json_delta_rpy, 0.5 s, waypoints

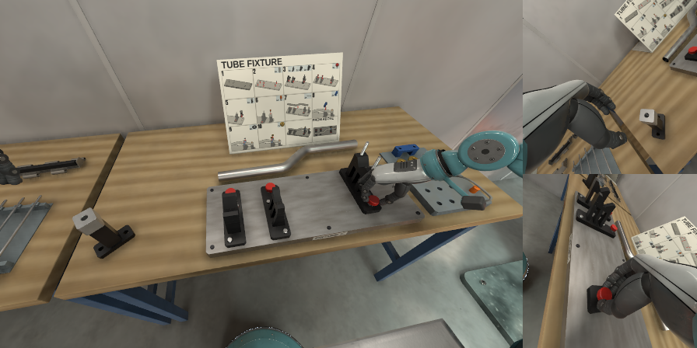R 393 -350 915, 0 -1 -100, 60 80 -1, 20, tips 14 29 124, 21 65 126, 4 63 125. L 396 361 1098, 0 0 -100, -98 17 0, 47, tips 15 -16 125, 24 -77 126, 6 -78 125. Base. Camera 154 -13 1337, 66 -11 -75, -17 -99 0

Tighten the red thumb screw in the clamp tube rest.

{"right": {"position": {"x": 0.8, "y": -0.7, "z": -0.6}, "rotation": {"roll": 0.0, "pitch": -0.1, "yaw": 28.9}, "grip": 0.30, "thumb": {"thumb_x": 0.0, "thumb_y": -5.0, "thumb_z": 0.3}, "index": {"index_x": 0.1, "index_y": 4.1, "index_z": 0.3}, "middle": {"middle_x": -0.1, "middle_y": 3.6, "middle_z": 0.3}}, "left": {"position": {"x": 0.3, "y": -0.3, "z": 0.1}, "thumb": {"thumb_x": 0.2, "thumb_y": 0.8, "thumb_z": 0.0}, "index": {"index_x": 0.0, "index_y": -0.1, "index_z": 0.0}, "middle": {"middle_x": 0.0, "middle_y": -0.1, "middle_z": 0.0}}, "base": {"forward": 0.0, "left": -0.1, "turn_left": 0.0}}
